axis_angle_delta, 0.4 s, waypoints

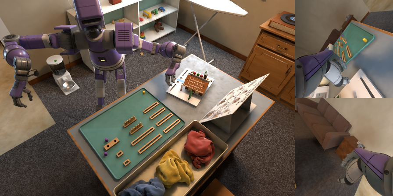R 458 -367 1002, 0 0 -100, 90 -43 0, 34, tips 15 22 125, 24 71 126, 6 71 125, -10 40 66. L 233 494 920, 29 19 -94, -74 67 -10, 27, tips 15 -26 124, 24 -67 125, 7 -68 125, -10 -40 67. Base. Camera 1143 317 1816, -65 1 -76, 1 100 -1

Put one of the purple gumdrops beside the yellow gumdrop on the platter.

right position: 0.0 0.0 0.0; gripper: 3.4; thumb: 0.0 0.0 0.0; index: 0.0 0.0 0.0; middle: 0.0 0.0 0.0; ring: 0.0 0.0 -0.1
left position: 14.5 -6.9 -1.9; rotation: 0.64 -0.04 -0.77 2.8; thumb: 0.0 0.0 0.0; index: 0.0 0.0 0.0; middle: 0.0 0.0 0.0; ring: 0.0 0.0 0.0
base: 0.0 0.0 0.0
